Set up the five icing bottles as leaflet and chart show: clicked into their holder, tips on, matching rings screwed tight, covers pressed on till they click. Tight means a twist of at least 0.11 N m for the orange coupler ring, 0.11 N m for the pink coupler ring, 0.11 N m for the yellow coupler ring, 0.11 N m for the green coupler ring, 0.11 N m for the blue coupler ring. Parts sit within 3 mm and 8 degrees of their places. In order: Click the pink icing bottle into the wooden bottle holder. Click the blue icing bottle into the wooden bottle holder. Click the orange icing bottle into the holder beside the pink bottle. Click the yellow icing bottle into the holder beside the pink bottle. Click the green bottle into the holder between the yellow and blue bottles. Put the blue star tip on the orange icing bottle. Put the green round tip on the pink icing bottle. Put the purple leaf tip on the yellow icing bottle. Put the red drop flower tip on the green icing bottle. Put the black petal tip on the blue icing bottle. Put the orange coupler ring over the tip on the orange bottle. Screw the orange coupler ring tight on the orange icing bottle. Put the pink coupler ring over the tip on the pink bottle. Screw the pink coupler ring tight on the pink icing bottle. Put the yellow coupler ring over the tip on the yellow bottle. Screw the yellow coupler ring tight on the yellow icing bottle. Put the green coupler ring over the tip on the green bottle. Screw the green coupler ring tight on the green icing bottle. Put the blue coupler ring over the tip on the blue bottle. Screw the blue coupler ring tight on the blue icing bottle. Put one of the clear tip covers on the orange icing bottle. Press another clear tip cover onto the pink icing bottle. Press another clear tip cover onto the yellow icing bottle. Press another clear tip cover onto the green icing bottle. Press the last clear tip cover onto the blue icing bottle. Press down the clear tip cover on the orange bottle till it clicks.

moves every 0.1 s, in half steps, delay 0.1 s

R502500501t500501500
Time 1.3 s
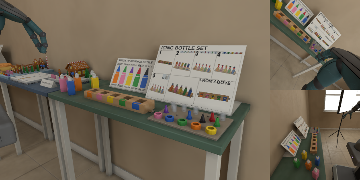C516 R432512359500600500576500566081t513490603i518589604m503589605e355468390

R498502518500498500500t500506501i500494501m500494500
R492508541500496500500t500511501i500489501m500488500
R482516574500492500500t500510501i500488501m500488500
R474522601500486500500t500506500i500496500m500494500
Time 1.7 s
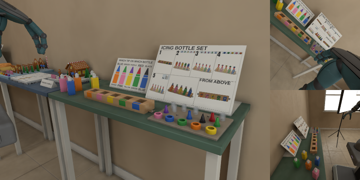C516 R431513363500600500575500567071t513498604i518580606m503581605e351469389

R468526621500480500500t500504500i500496500m500495500
R467528629500476500500t500504500i500498500m500499500
R465528633500474500500t500515500i500490500m500495500
R467530634502474501500t500502500i500499500m500499500
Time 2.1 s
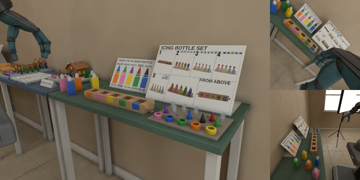C516 R426517383500600500567500575060t513504605i518575606m503576605e337472385

R467530634502474501500t500511500i500494500m500495500
R467530634502474501500t500494500i500503500m500501500
R467530634502474501500m500501500
R465530633502474501500
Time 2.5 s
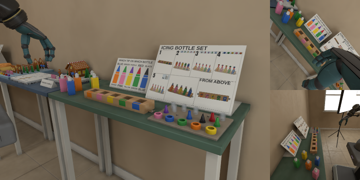C516 R420522406500600499555500584051t513509605i518572606m503573605e330474383

R467530634502474501500
R467530634502474501500
R467530634502476501500
R467530634502476501500
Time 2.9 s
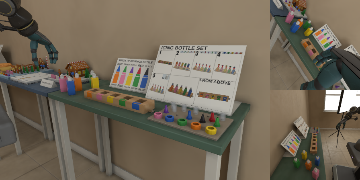C516 R414527426500600499543501590057t513505605i518574606m503574605e330475382

R467530634502474501500
R467530634502474501500
R467530634502474501500
R467528634503474499500
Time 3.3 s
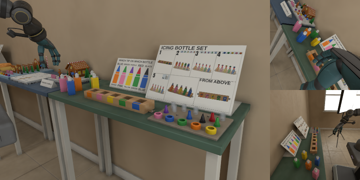C516 R407533451500600499527501596057t513504605i518574606m503575605e337472384

R467528634504474501500
R467530634503474502500
R467530634503476502500
R467530634502476501500
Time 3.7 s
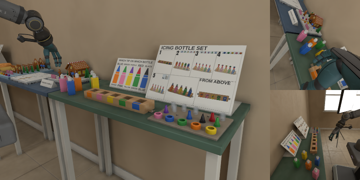C516 R401538473500600499512501599057t513504605i518574606m503575605e348469392

R467530634503476499500
R467530634502474501500
R467530634502474501500
R467530634502474501500
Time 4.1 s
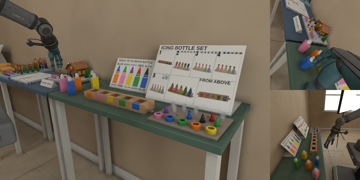C516 R395543496500600499498501600057t513504605i518574606m503575605e359469406

R467530634503474499500
R467532634503474499500
R468532632503476499500
R468532632502476501500
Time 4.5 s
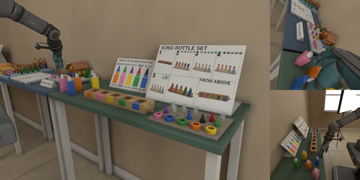C516 R389548519500600499482501598057t513504605i518574606m503575605e368474423

R471528620502480501500
R476524602502484501500
R485518569503490499500
R493510536
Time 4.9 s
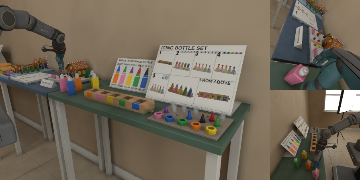C516 R384552538500600499471501596057t513504605i518574606m503575605e372486440

hold
hold
hold
hold
hold
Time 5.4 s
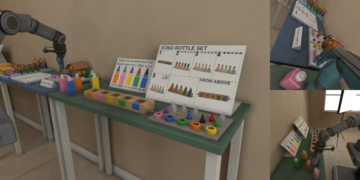C516 R383553541500600500470500595057t513504605i518574606m503575605e373490444

R504498498
hold
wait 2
R498518496
R496538492
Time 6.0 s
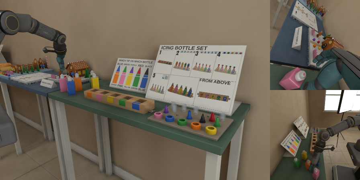C516 R384553541500600500470500595057t513504605i518574606m503575605e373490444

R496558492499498502500
R499566494t500502500i500499500m500497500
R501568498t500504500i500497500m500495500
R501562498m500495500
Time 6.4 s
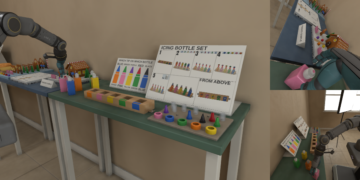C516 R383563541500600500469500595056t513505605i518573606m503573605e374491444

R501540498t500503500i500497500m500495500
R501520498t500503500i500496500m500495500
R501506498t500503500m500495500
Rt500503500i500496500m500495500
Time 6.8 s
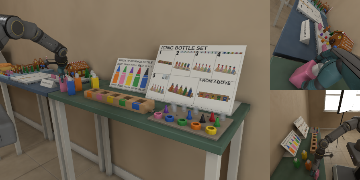C516 R383569541500600500469500595048t513508605i518570606m504568605e376494446

Rt500504500i500495500m500495500
Rt500504500i500495500m500495500
Rt500504500i500494500m500500499
Rt500500499i500494500m500501500
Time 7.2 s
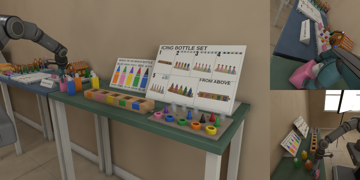C516 R383570541500600500469500595039t513512605i518564606m504562606e376494446

Ri500498500m500499500
R501494498t500512498i500492498m500495499
R502476497500502500500t502524495i500486496m500491498
R505450496500506500500t503532492i499481494m500489497
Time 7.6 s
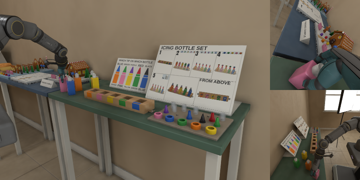C516 R383570541500600500469500595036t513513604i518561606m504562605e376494446

R514418490500516500500
R524394482500524500500t503531491i499480494m500489497
R535380475501530498500
R544380469502534501500
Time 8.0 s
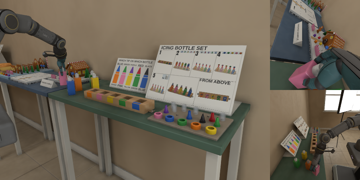C516 R385556539500600500478500598034t513514605i517561605m503561605e373489443

R560396460500534500500
R576418450500536500500
R594448437500536500500
R603474431500536500500
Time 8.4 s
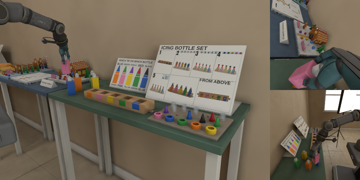C516 R396539532500600500499500600034t513514605i517561605m503561605e370482435

R608496427500534500500
R608510427500534500500
R608522427500534500500
R607532429500536500500
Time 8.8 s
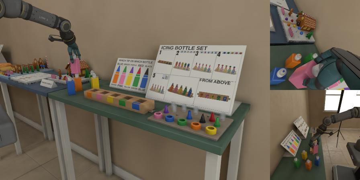C516 R414539520500600501519499598034t513514605i517561605m503561605e371478428

R604540430498536499500
R603542431498536499500
R604542430498534499500
R604542430500534500500
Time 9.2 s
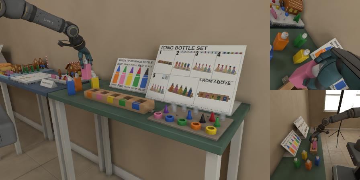C516 R432545508500600500540500592034t513514605i517561605m503561605e374478426

R603542431500534500500
R598542435500534500500
R583538442500528500500
R566532455500520500500
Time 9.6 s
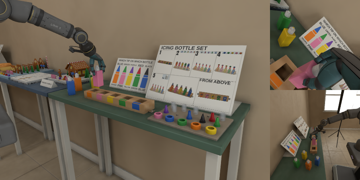C516 R449553497500600500557500582034t513514605i517561605m503561605e379480426

R540518472500512500500
hold
hold
hold
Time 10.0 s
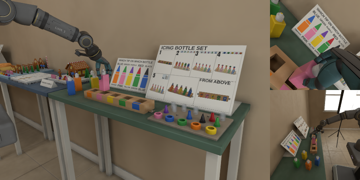C516 R456556492499600500563500578034t513514605i517561605m503561605e383482426

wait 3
R498500499t501530491m501489496
hold
hold
R500498500
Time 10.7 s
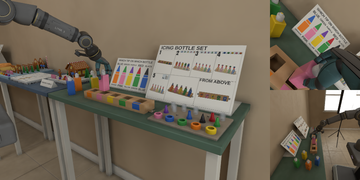C516 R455557492500600500563500578034t512514605i518560605m504561605e383482426

hold
hold
R502506497
R502514494500502500500
R502524494t503530491
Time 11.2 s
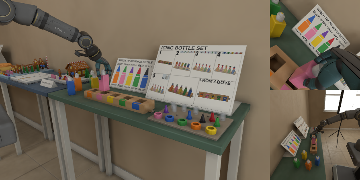C516 R455557492500600500563500578034t512514605i518560605m504561605e383482426

R501528496
R501532498
R501536498
R500536500
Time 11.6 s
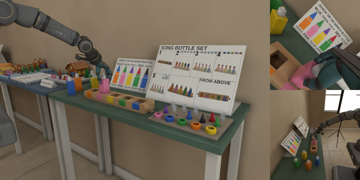C516 R455562492500600500564500577034t512514605i518560605m504561605e384483427

R501536498499500497500
R500528500
R500522500
R500512500
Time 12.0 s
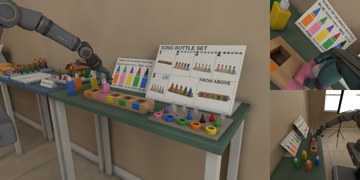C516 R455568492501600500564500577034t512514605i518560605m504561605e386484428

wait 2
Rt504531490
hold
Rt503524494i499485496m500491497
Rt501508499i500495499m500497499
R501502498t500499500i500501500m500501500
Rt500499500i500501500m500501500
R501500498t500499500i500502500m500502500
R501496498t500498500i500502500m500502500
R501492498t500496500i500506500m500506500
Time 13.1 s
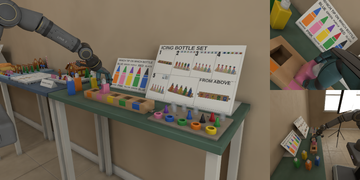C516 R455569492501600500564500577039t512512604i518563605m504563605e386485428

R503480499t500492500i500510500m500510500
R503466499502500501500i500510500m500509500
R501448498t500496500m500506500
R500438500
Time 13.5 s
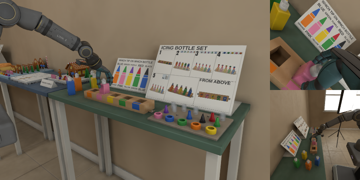C516 R456566492501600500564500577054t512505605i518572606m504572605e385484427

R500436500499500502500e477486499
R501448498
R500466500
R501484498
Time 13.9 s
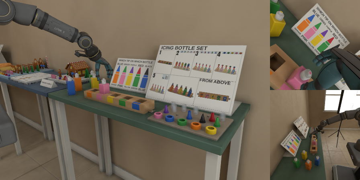C516 R455556492500600500564500577058t512504605i518574605m504574605e382481426

hold
hold
hold
B504501500
B516503500
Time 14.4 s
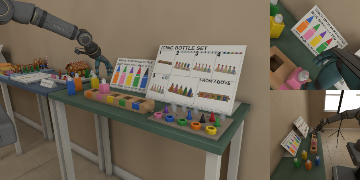C516 R455554491500600500564500577058t512504605i518574605m504574605e381481426

B532506500
B545508500
B551509500
B550508500
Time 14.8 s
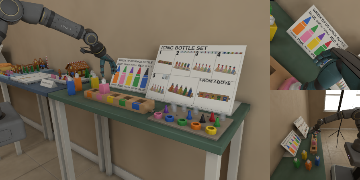C516 R461554498500600500564500577058t512504605i518574605m504574605e388481435

B541507500
B525504500
hold
hold
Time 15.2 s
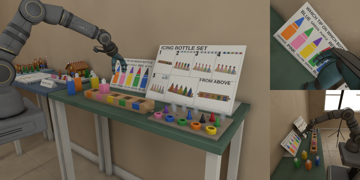C516 R473555513499600500564501577058t512504605i518574605m504574605e399481448

hold
hold
hold
hold
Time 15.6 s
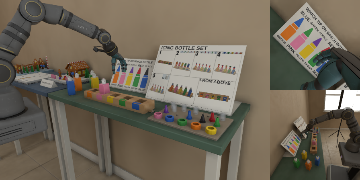C516 R473554513500600500564500577058t512504605i518574605m504574605e399481448

hold
R501498498
Re497512498
Re493520496
Re492528494
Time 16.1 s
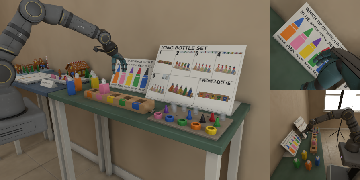C516 R473554513500600500564500577058t512504605i518574605m504574605e399481448

R500498500e493526496
Re495520497
hold
hold
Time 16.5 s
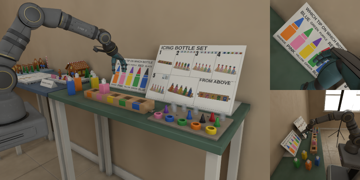C516 R473554513500600500564500577058t512504605i518574605m504574605e398486447

hold
R474500502500494500500
R446500505500486500500
R409498512500468500500
R386498513500452500500
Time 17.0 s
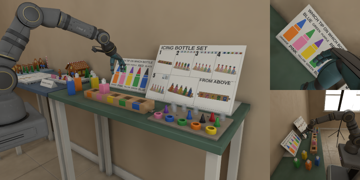C516 R470554514500600500561500579058t512504605i518574605m504574605e396485446

R370498515500438500500
R363498515500434500500
R360498516500432500500
R360500516499432502500
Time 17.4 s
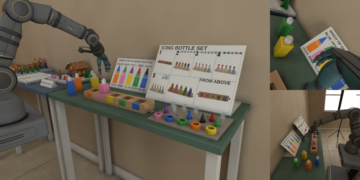C516 R449554516501600500534500594058t512504605i518574605m504574605e390480439

R360498516501432503500
R362498517501432503500
R362498517501432503500
R365498516499432502500
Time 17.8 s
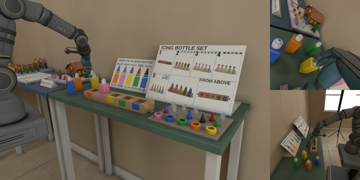C516 R425554519501600500495500600058t512504605i518574605m504574605e385477435

R383498514499442502500
R407498510499456502500
R443498506501476503500
hold
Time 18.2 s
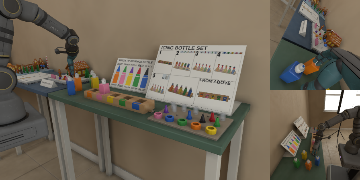C516 R404553521501600500460500592058t512504605i518574605m504574605e383477435

R494500501
R502500501500498500500
hold
hold
